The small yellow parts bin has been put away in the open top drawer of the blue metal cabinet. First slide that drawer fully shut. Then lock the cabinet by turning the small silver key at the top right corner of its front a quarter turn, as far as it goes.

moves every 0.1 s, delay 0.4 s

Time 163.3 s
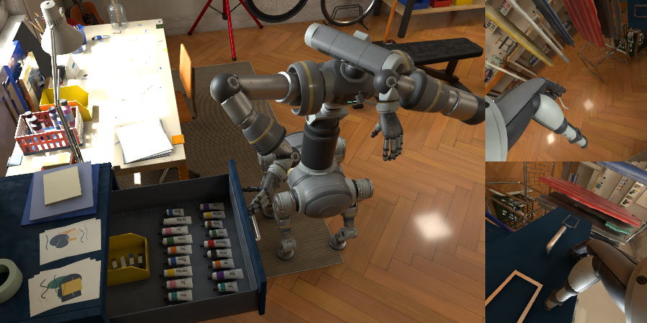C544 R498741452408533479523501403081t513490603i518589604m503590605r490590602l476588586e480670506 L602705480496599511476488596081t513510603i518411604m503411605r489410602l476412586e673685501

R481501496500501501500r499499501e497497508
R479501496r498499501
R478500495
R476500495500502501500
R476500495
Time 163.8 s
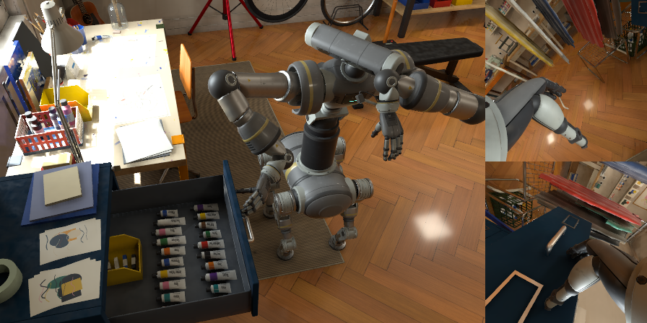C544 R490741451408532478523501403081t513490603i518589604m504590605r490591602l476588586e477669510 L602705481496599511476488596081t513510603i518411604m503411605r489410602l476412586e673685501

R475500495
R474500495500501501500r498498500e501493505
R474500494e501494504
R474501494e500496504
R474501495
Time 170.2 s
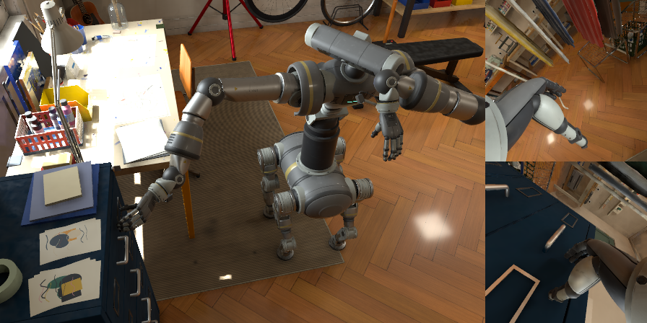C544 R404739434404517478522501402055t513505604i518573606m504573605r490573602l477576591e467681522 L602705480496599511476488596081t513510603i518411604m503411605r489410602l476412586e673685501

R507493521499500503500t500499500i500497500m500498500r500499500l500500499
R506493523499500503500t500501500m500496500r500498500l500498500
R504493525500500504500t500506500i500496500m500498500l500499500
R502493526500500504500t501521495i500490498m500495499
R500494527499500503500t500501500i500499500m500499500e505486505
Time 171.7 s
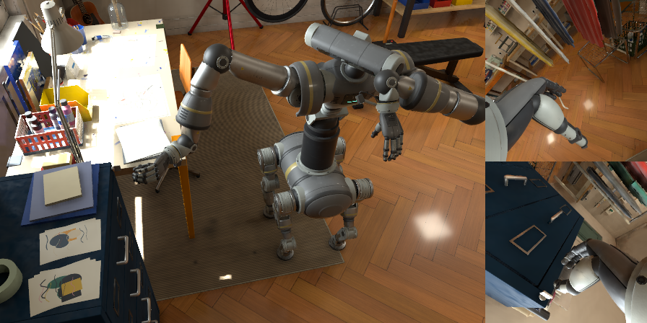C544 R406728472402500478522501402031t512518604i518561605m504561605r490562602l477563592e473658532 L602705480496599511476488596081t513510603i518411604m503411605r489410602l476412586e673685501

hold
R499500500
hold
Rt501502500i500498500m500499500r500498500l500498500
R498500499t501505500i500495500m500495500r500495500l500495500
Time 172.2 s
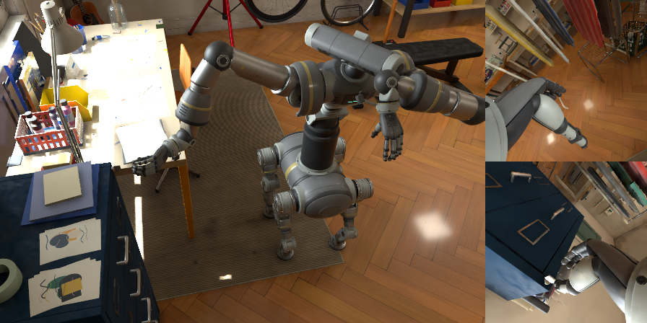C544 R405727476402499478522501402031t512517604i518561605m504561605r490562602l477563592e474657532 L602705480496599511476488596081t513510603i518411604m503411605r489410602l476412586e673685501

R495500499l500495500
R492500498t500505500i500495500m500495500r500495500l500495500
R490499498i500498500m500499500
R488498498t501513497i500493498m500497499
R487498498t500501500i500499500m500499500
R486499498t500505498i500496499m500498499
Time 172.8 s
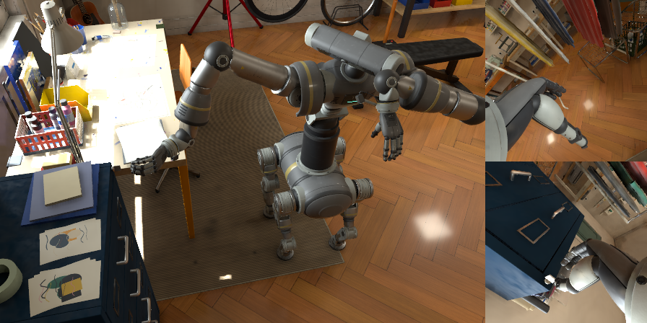C544 R404727476402499478522501402022t513522604i518556605m504556605r490557602l477559592e473658532 L602705480496599511476488596081t513510603i518411604m503411605r489410602l476412586e673685501

R486499498t499495502i500503501m500500501
R488500498t500496501
R491500498
R493500499t500498500
R495500499
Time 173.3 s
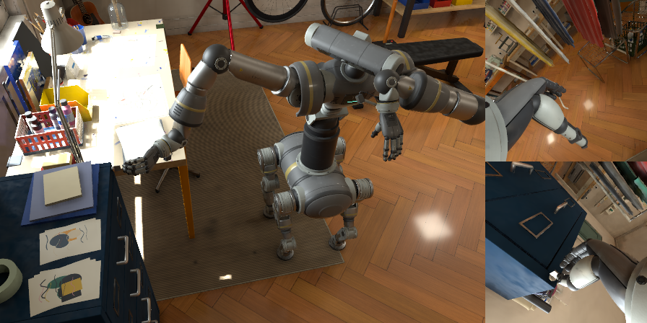C544 R396726474402499478522501402012t513528603i518552605m504554604r490555602l477556592e472661532 L602705480496599511476488596081t513510603i518411604m503411605r489410602l476412586e673685501

hold
hold
hold
Rt500503500i500497500m500496500r500497500l500496500
R500501499t500505500i500495500m500494500r500495500l500495500
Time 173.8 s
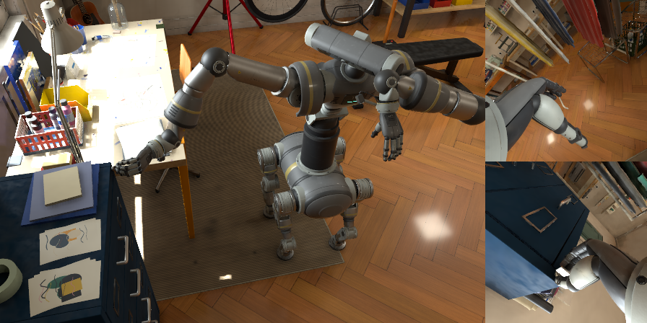C544 R392726473402499478522501402018t513524604i518554605m504554606r490555602l477556592e471663532 L602705480496599511476488596081t513510603i518411604m503411605r489410602l476412586e673685501

Ri500495500r500495500l500495500
Rt500504500i500495500m500494500r500495500l500495500
Rt500504500i500495500m500494500r500495500l500495500
Rt500504500i500495500m500494500r500495500l501495500
Rt500504500i500494500m500499499r500495500l501495500
Rt500504500i500499499r500495500
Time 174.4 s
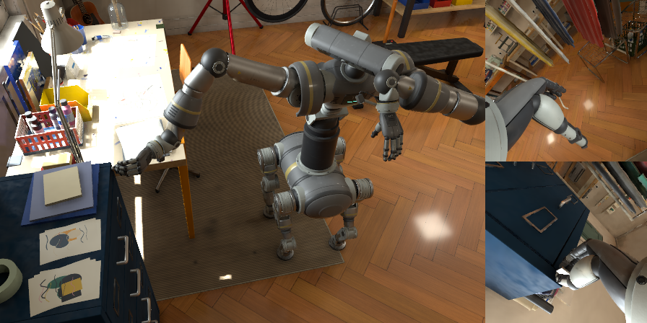C544 R392727473402499478522501402007t513529604i518549605m504548606r490550602l476551592e471663532 L602705480496599511476488596081t513510603i518411604m503411605r489410602l476412586e673685501

Rt500501500i500497499m500496499r500496500l500496500
Rt501511496i499492497m500492498r500494500l500495500
Rt502521490i499485494m500489496
Rt503527485i498482491m501488493
Rm501489494
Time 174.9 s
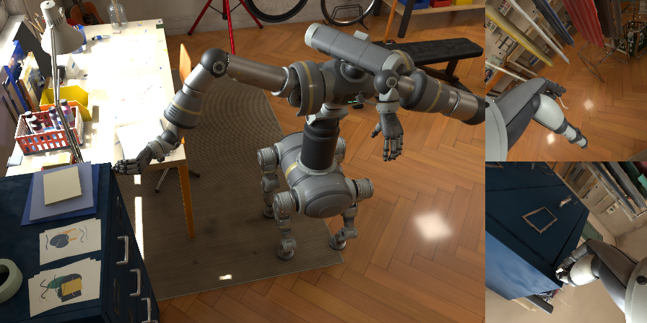C544 R392727473402499478522501402002t513533605i518547606m503547606r490542602l477544592e471663532 L602705480496599511476488596081t513510603i518411604m503411605r489410602l476412586e673685501

Rt503526486i496482492m501488494
hold
R500500501498500500500
R500500501495500499500
R500500501493501499500i497482491m504487493
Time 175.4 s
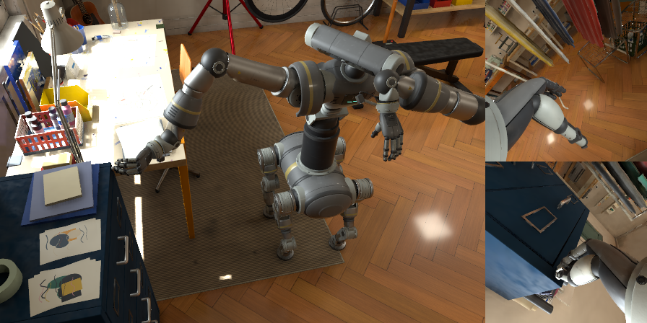C544 R392726473402499478522501402000t513534604i520545606m502545606r490538602l477540592e471663532 L602705480496599511476488596081t513510603i518411604m503411605r489410602l476412586e673685501

R500500501491501498500
R500500501489500498500
R500499501488500498500
R500499501488500498500
R500499501488500498500e497508500
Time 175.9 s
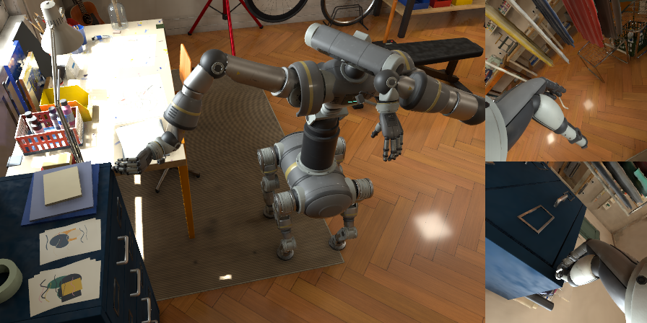C544 R392727473402499479521491403000t513534604i517545606m500545606r490538602l477540592e469665533 L602705480496599511476488596081t513510603i518411604m503411605r489410602l476412586e673685501

R500499502491501498500
hold
hold
R500500501495500500500
R500500501491500499500
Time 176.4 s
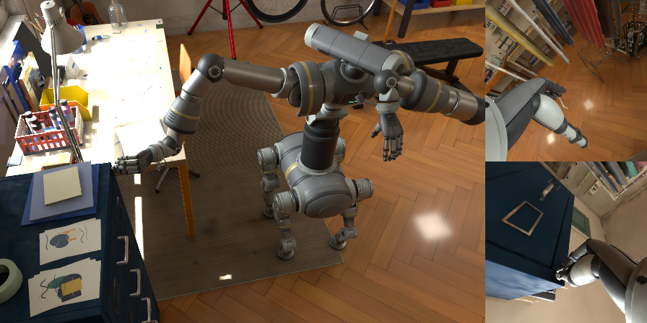C544 R392727473402500479521471407000t512534604i516545606m500545606r490538602l477540592e467669534 L602705480496599511476488596081t513510603i518411604m503411605r489410602l476412586e673685501

R500500501489500498500
R499500502488501497500t502526487m504486492
R499500502487501497500
R499500502486500497500
R500500502486500497500
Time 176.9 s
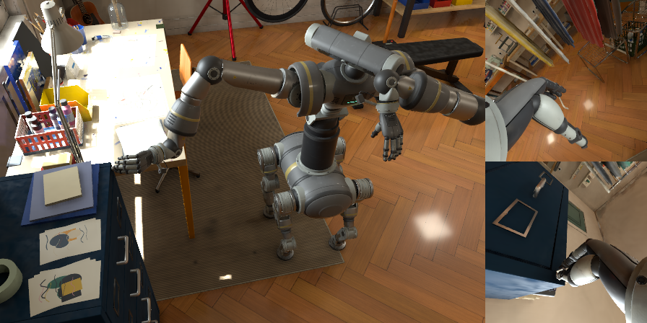C544 R392726473402499478520460410000t512534604i516545606m500545606r490538602l477540592e466672535 L602705480496599511476488596081t513510603i518411604m503411605r489410602l476412586e673685501

R500500502486501497500
R500500502486501498500
R500500502486500498500
R499500502486500497500
R500500502486501497500
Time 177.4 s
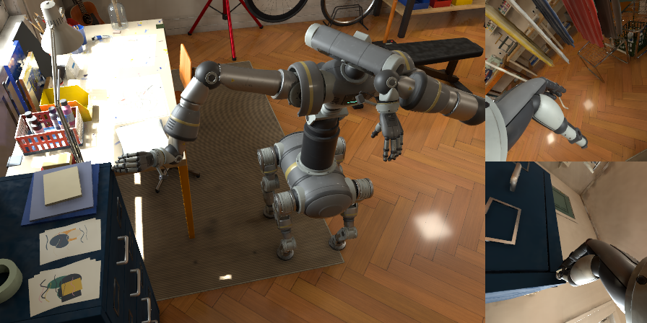C544 R392726473402500479516436425000t512534604i516545606m502545607r490538602l477540592e464678536 L602705480496599511476488596081t513510603i518411604m503411605r489410602l476412586e673685501

R500500503486501497500
R499500503487500497500
R499500503487500497500
R500500502486501497500
R500501502486501497500
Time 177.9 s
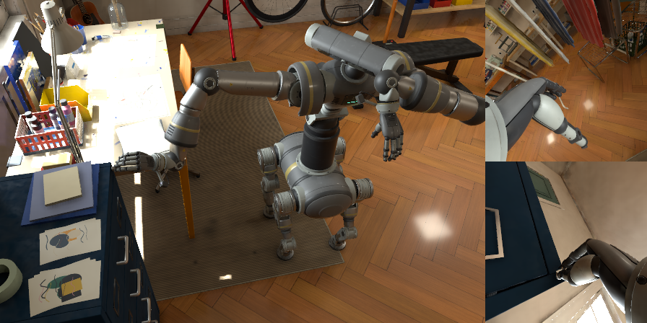C544 R392726473402500479513420442000t512535604i516545606m502545607r490538602l477540592e463684536 L602705480496599511476488596081t513510603i518411604m503411605r489410602l476412586e673685501

R500501502486500497500
R500501502486500497500t501525487i500481491
R499501502487501497500
R499501502487501497500
R499502501488500497500
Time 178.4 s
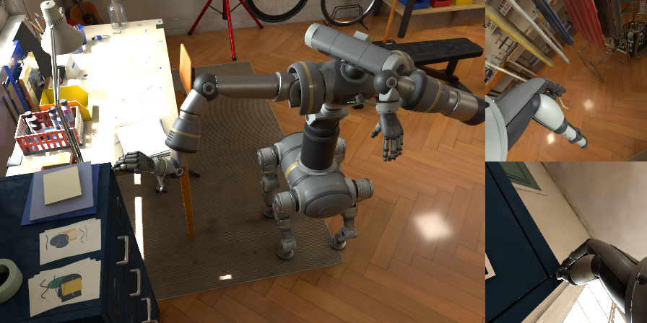C544 R392726473402500478508407464000t513535604i516545606m502545607r490538602l477540592e462689535 L602705480496599511476488596081t513510603i518411604m503411605r489410602l476412586e673685501

R500502502489500497500
R500501502489501497500
R500501502489501498500
R500501502490500498500
R500501502492500498500
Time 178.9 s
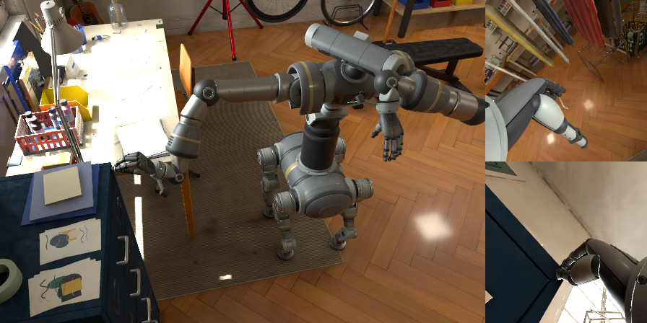C544 R392726473402501478503401486000t513535604i517545606m502545607r490538602l477540592e462693534 L602705480496599511476488596081t513510603i518411604m503411605r489410602l476412586e673685501

R501502502493501498500t500525487
R501502502494501498500
R500502502495500499500
R500502502497500499500
hold
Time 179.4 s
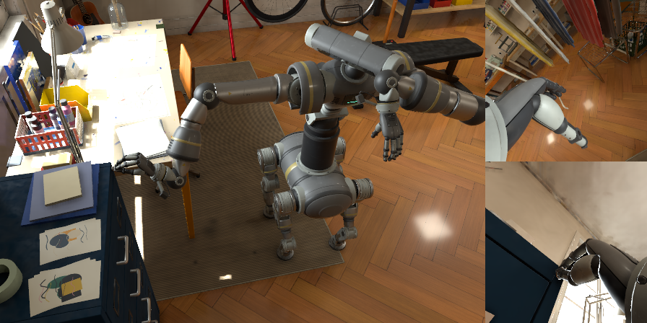C544 R392726473402500479499400504000t512535604i517545606m502546607r490538602l477540592e462696532 L602705480496599511476488596081t513510603i518411604m503411605r489410602l476412586e673685501

hold
R500502502497500499500
R500502502494500498500
R500502502494500498500
R500502502495501499500
